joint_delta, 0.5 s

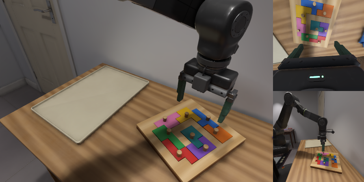R joints 33 50 63 0 66 -16, 537 -388 198, 1 0 -100, -29 -96 0, 110. Torso joints 478. Base. Camera 151 -397 513, 71 37 -60, 45 -89 -2

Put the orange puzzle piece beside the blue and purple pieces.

done
